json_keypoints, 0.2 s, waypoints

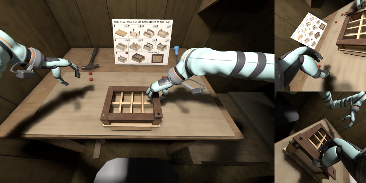R 395 -79 116, 0 0 -100, -1 100 0, 25, tips 13 20 105, 18 57 106, 3 57 106. L 444 280 183, 0 0 -100, -87 50 0, 40, tips 13 -13 105, 18 -66 106, 3 -65 105. Base. Head 1 42. Camera 155 1 459, 63 1 -78, 1 -100 0
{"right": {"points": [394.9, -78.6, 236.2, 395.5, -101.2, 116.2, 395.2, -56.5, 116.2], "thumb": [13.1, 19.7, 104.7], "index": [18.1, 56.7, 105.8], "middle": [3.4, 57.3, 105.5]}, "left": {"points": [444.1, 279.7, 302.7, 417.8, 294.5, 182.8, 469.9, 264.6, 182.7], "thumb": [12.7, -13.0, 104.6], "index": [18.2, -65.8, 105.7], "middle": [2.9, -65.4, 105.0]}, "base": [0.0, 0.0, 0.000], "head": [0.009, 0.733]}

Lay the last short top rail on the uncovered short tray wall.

{"right": {"points": [393.0, -78.1, 234.8, 395.0, -93.4, 114.8, 394.8, -63.3, 114.7], "thumb": [14.6, 38.0, 99.5], "index": [16.9, 44.7, 102.3], "middle": [3.6, 50.8, 103.5]}, "left": {"points": [444.1, 279.8, 302.7, 417.8, 294.5, 182.7, 469.9, 264.7, 182.7], "thumb": [12.4, -12.5, 104.6]}, "base": [0.2, 0.0, 0.000], "head": [0.011, 0.733]}
